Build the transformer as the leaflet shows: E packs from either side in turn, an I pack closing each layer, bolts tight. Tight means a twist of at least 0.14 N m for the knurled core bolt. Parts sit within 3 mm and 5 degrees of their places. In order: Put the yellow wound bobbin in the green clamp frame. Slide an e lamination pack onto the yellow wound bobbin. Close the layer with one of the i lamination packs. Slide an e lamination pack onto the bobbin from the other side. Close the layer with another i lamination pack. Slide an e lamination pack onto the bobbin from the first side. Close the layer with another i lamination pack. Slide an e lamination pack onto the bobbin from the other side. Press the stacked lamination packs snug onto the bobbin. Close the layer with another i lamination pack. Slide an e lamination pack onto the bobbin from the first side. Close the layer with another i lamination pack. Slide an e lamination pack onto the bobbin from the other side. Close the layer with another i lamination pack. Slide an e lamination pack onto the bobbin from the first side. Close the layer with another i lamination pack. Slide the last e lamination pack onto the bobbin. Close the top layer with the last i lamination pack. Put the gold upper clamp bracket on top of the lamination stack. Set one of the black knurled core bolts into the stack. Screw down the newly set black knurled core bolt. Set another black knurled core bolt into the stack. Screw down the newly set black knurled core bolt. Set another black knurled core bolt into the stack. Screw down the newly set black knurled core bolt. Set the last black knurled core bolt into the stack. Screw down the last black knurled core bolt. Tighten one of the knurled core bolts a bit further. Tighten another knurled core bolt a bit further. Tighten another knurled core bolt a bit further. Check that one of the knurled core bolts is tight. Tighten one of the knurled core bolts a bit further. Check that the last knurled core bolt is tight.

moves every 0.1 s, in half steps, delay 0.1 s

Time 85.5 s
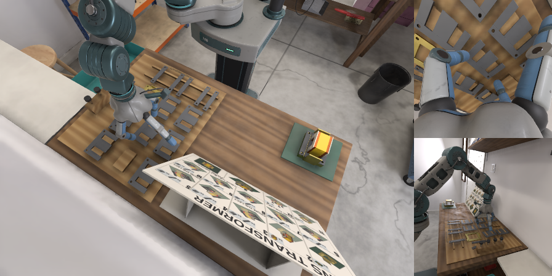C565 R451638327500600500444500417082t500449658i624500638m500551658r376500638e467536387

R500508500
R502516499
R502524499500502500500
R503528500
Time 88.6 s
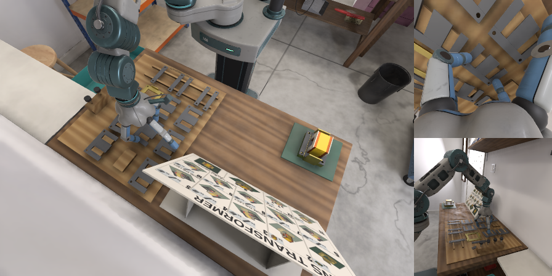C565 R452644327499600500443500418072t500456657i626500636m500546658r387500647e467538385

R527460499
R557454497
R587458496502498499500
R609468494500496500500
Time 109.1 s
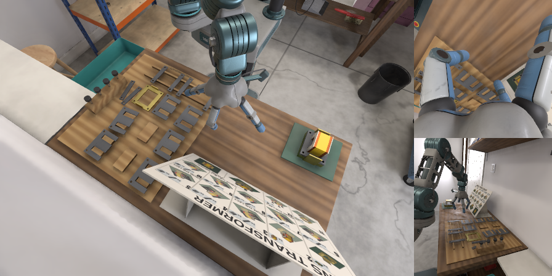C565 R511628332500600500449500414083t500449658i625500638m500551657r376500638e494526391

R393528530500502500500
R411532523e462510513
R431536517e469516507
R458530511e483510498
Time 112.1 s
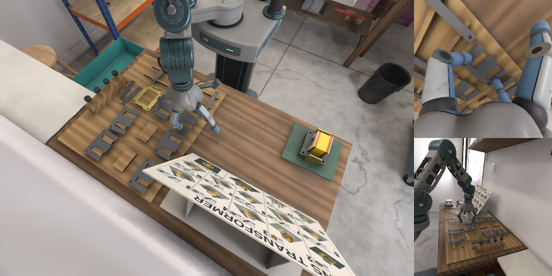C565 R486644340500600499447499415072t500455657i616500644m500546658r386500646e482529392

hold
Rm500451476
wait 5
R500496500
R502490499
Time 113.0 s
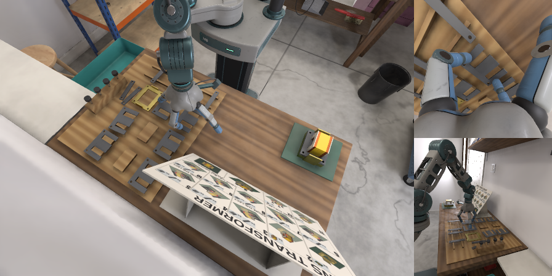C565 R486644340500600499447500415072t500455657i624500637m500546658r387500647e482529392

R510472497500494500500
R522456492500484500500
R552452481500462500500
R581456470500442500500
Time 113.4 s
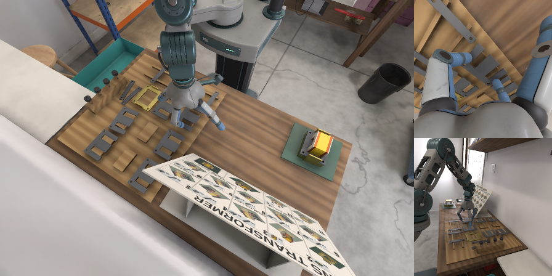C565 R488639339500600500452500412072t500455657i624500637m500546658r387500647e483527395

R603466465501428502500
R613474462501420502500
R618482464500418500500
R619484463500418500500
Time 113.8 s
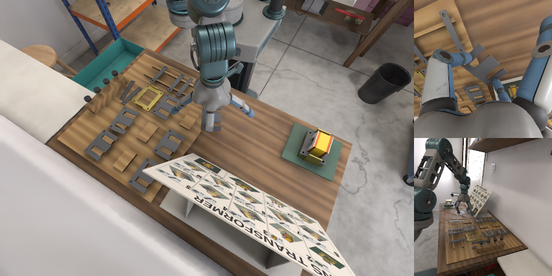C565 R508631332500600500501500400072t500455657i624500637m500546658r387500647e492527390

R618484461500420500500
R618484458500420500500
R618484458499422498500
R618484458499422498500e566530457
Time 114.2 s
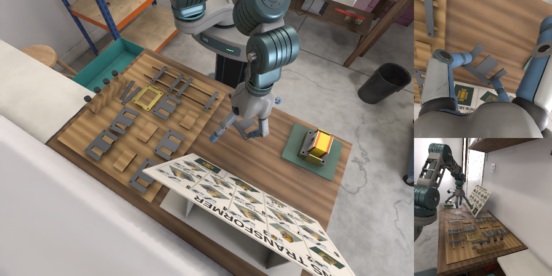C565 R534628323500600500559501419072t500455657i624500637m500546658r387500647e505530381

R615486458500424500500
R615486458500426500500
R617488457499428498500
R618488458499428498500
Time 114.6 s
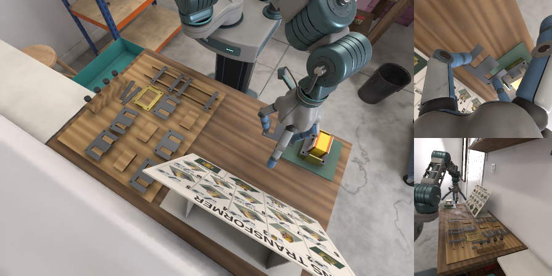C565 R560625314500600501594501465072t500455657i624500637m500546658r387500647e521537371

R617490460499426498500
R617492460497422500500
R616498462497416500500
R611506469497412500500
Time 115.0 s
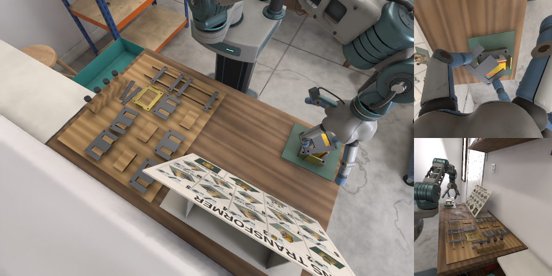C565 R585622305500600501598500521072t500455657i624500637m500546658r387500647e541547361

R595520480499414498500
R572532491499418498500
R538544503497436500500
R510550512497458500500
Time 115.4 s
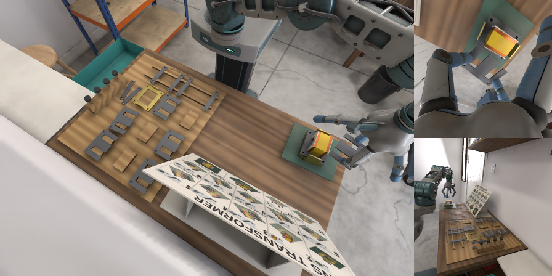C565 R606626301500600501565499576072t500455657i624500637m500546658r387500647e559559355

R491546515497478500500
R488536510e485510504
R492524506
R494516502
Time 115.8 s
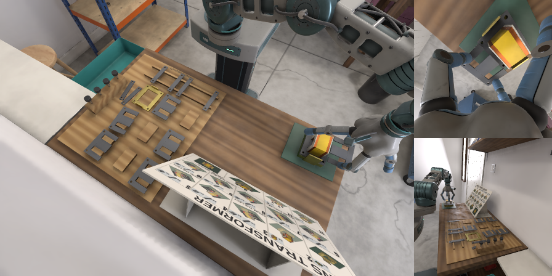C565 R606637303499600500548501588072t500455657i624500637m500546658r387500647e558562356

R496508501502500499500
hold
R500500500500500500500
hold
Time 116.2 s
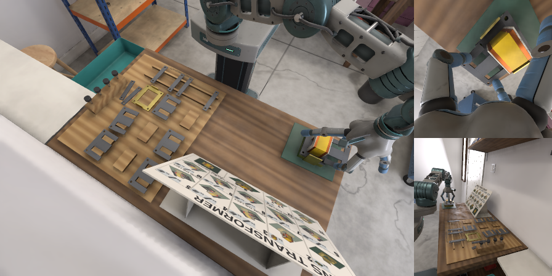C565 R606639304500600500548500588072t500455657i624500637m500546658r387500647e557562356

hold
hold
R497498500501500502500
R494498499503500503500
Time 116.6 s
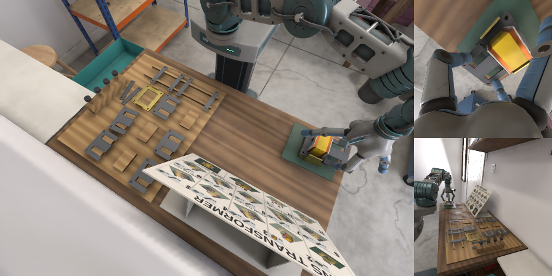C565 R605639304499600500548500588072t500455657i624500637m500546658r387500647e558562356

R493500501
hold
R495498504
hold
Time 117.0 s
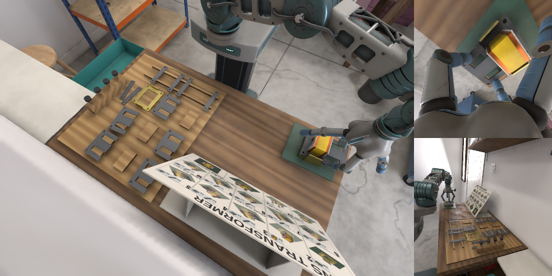C565 R604639304498600501548500588072t500455657i624500637m500546658r387500647e558563356

R496498501
R494498499
R495498504
R498498507
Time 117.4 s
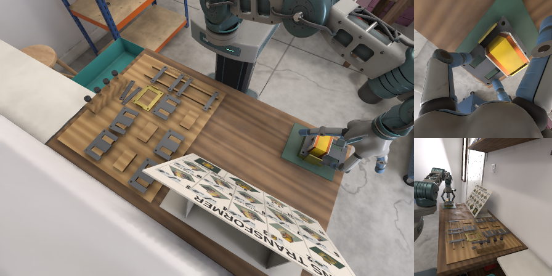C565 R603639304498600501548500588072t500455657i624500637m500546658r387500647e557562356

R498500504
R494500499
R493498501
R491498505
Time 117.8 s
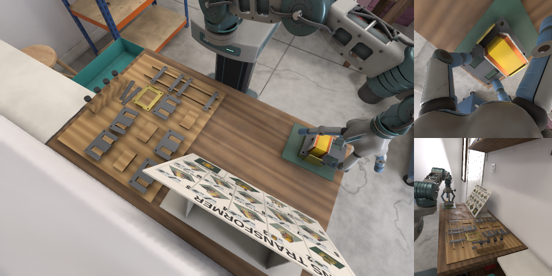C565 R603639304498600501548500588072t500455657i624500637m500546658r387500647e556562356

R488498507
R500498500
hold
hold
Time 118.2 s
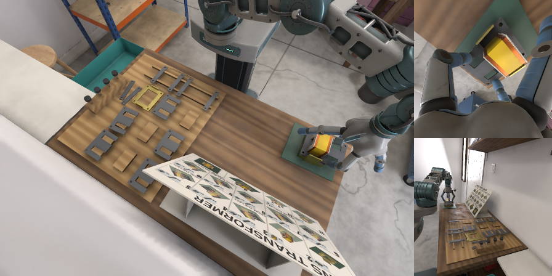C565 R603639305498600501548500587072t500455658i624500637m500546658r387500647e556561357

hold
R498498501
hold
R500500500
R503500497
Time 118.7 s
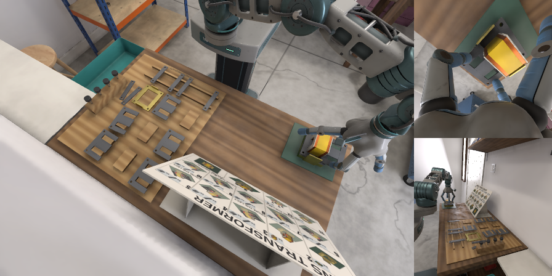C565 R603639305498600501548500588072t500455658i624500637m500546658r387500647e556561356

R506498495
R509498495
R509500495
R507500497
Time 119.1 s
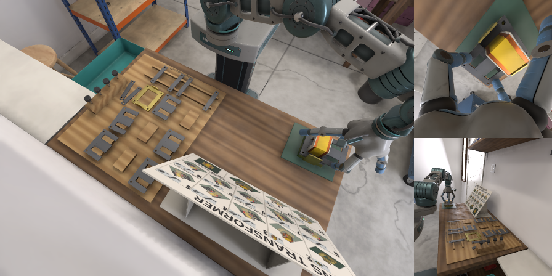C565 R604639304498600501548500588072t500455658i624500637m500546658r387500647e558562356

hold
R502498499
hold
hold
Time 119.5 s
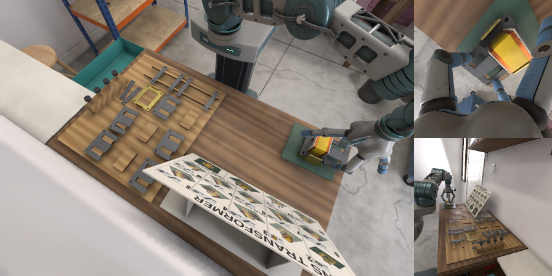C565 R605639303498600501548500588072t500455658i624500637m500546658r387500647e559563355

hold
R498498501
R497498503503500500500
R498498504
R497500503
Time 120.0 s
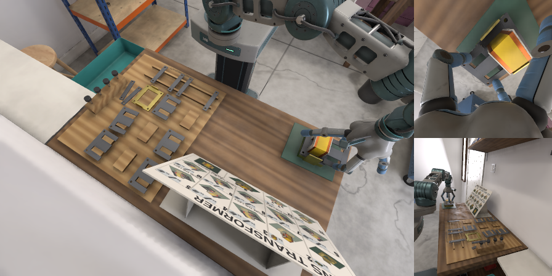C565 R605639303498600502548499588072t500455658i624500637m500546658r387500647e559563355

R495498504
R495498504
hold
R497500500
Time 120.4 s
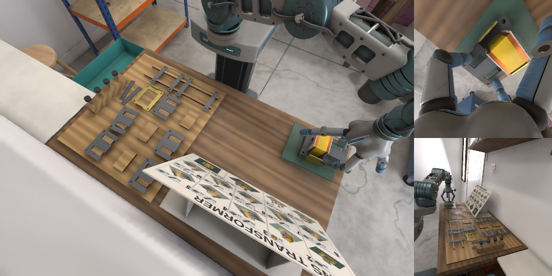C565 R604639304498600502548499588072t500455658i624500637m500546658r387500647e558563355

R494498499
R495498504
hold
R496500501
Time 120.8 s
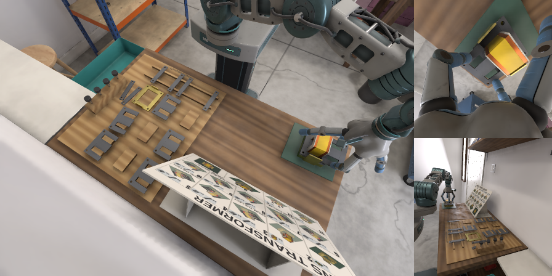C565 R604639304498600502548499588072t500455658i624500637m500546658r387500647e557562355

R493500501
R491498502
R494498505
R492498506
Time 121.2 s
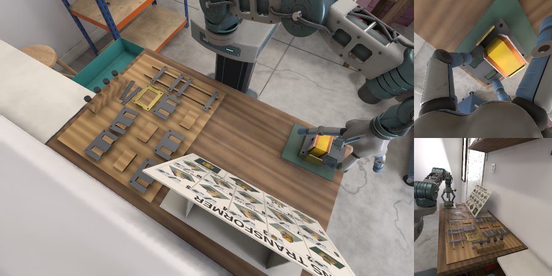C565 R602639305498600502548499588072t500455658i624500637m500546658r387500647e556562356

R489500506
R489500506
R491502508
R491502508
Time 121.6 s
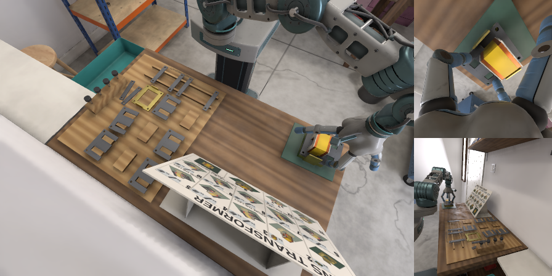C565 R600639306498600502548499588072t500455658i624500637m500546658r387500647e554560357

R489502506
R491502505
R492502506
R495500504
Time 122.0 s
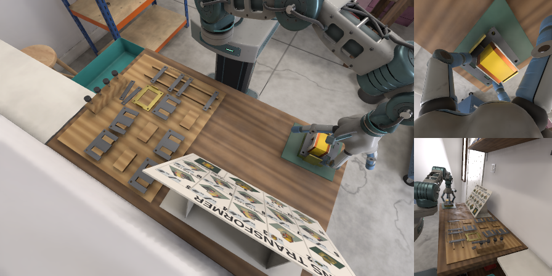C565 R598640307498600502548499588072t500455658i624500637m500546658r387500647e552559357

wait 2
Rt500522494i501500499m500466488
Rt500505499m500492498
Rt500498500i501500500m500502500
Rt500497500i501500500m500503500
Ri499500500
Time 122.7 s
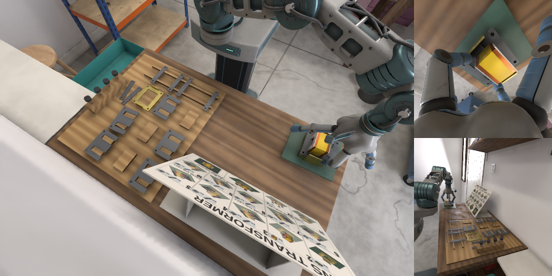C565 R598640307498600502548499588072t500455658i625500637m500546658r387500647e552559358

Ri500500499
hold
Rt500499500i499500500
R505498496i501500499
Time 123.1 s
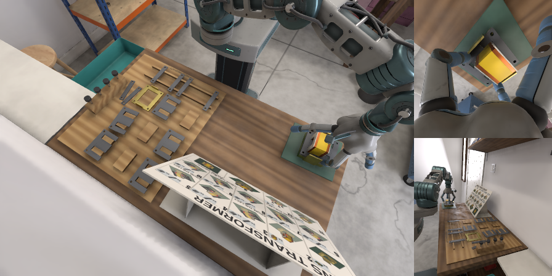C565 R598640307498600502548499588077t500453657i623500638m500549658r387500647e552559358

R520496489499500498500t500498500
R535498482497500497500i503500498r498500498
R539504481495500497500i501500499r494500495
R529510485t500501500r492500494
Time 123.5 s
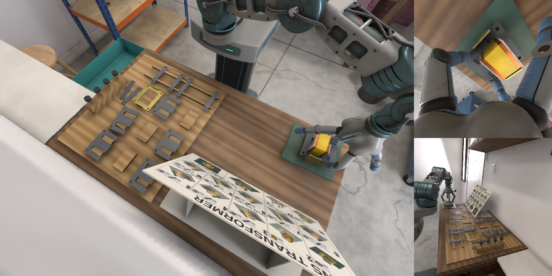C565 R602639305499600502548499588078t500451657i623500638m500549658r386500646e555561356

R512514493t500501500i500500501r494500496
R494516502i500500501r496500497
R482510509i501500500r498500498
R477502513
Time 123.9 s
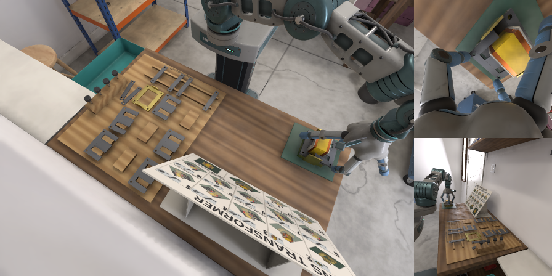C565 R605642303500600500548500588078t500452657i624500638m500549658r379500641e558563356

R483500511
R488502507
R489504506
hold
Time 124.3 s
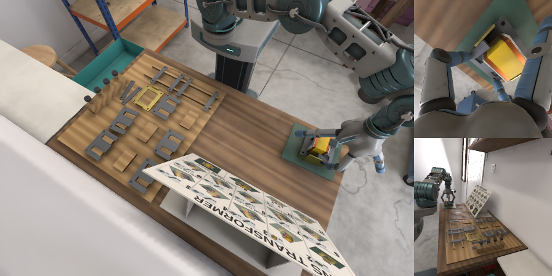C565 R603642305500600499548500588077t500452657i624500638m500548657r378500639e554561357

hold
hold
R496504501t500497500m500503500
R499498498t500496500m500504500
R500482497
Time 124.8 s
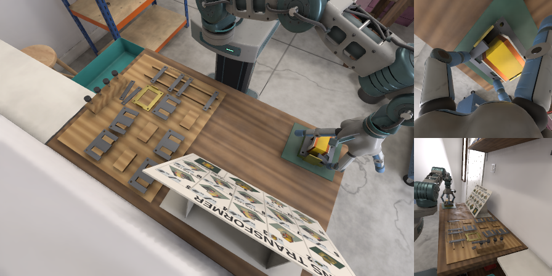C565 R602642305500600499547500588078t500451657i624500638m500549657r378500639e554560357

R502462499
R489440506t500500501e485476510
R469428515t500501500m500499500r499500499
R441430529m500499500
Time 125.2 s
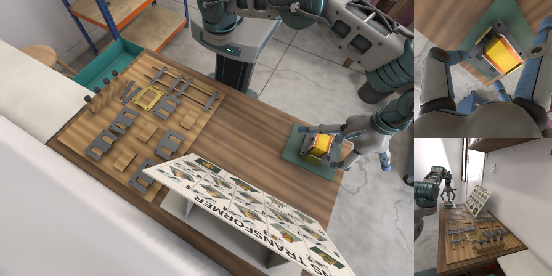C565 R602634305500600500548500588085t500448658i624500638m500552657r378500639e553558358

R425438540r499500499
R409456550
R402474554
R397492558503502500500
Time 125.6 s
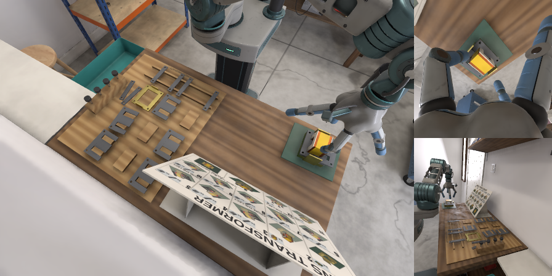C565 R586621313500600499548501588083t500449657i624500638m500551657r377500638e538545366

R397504557
R396512559
R396514559503502500500e420474557
R396516556
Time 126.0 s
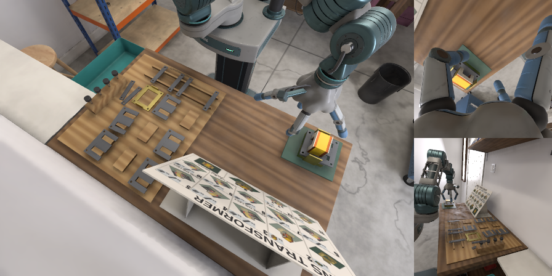C565 R564621326500600499549500587083t500449657i624500638m500551657r376500638e520535379

R396518556500502500500
R400522558
R400520561501502502500
R400520561
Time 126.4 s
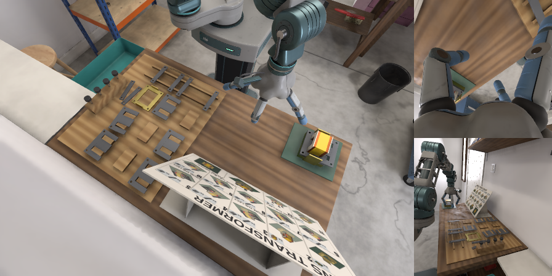C565 R542626338501600499550500587083t500449657i624500638m500551657r376500638e504529392

R402522557501502502500
R405526554
R408528551503502500500
R423532545
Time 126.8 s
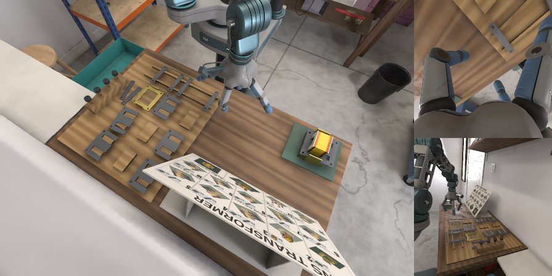C565 R521631350500600499551501586083t500449657i624500638m500551657r376500638e493524404

R441532532500502500500
R462526520
R479518512
hold
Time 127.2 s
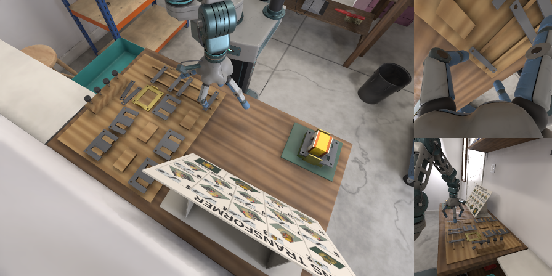C565 R507637358501600500552500586083t500449657i624500638m500551657r376500638e488524409

hold
R500500500
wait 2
R499506498
R499516496e502510493
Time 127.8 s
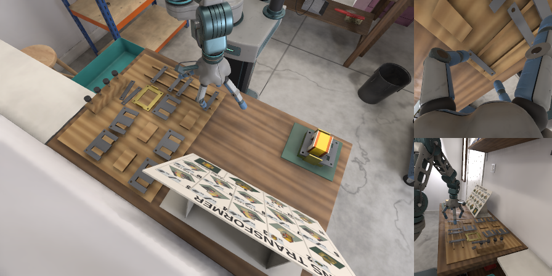C565 R506638359500600500552500586083t500449657i624500638m500551657r376500638e488524409

R499526496e504514489
R500530497
R500522497
R499514498
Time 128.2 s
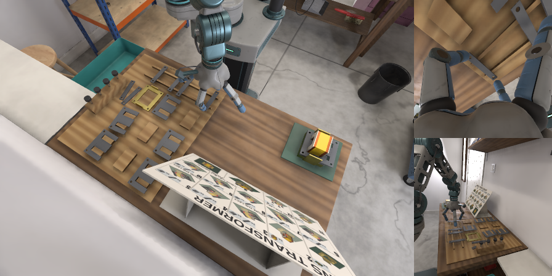C565 R506643358500600500552500586083t500449657i624500638m500551657r376500638e489526406

R500506500
hold
hold
Rm500494500
Rm500488500
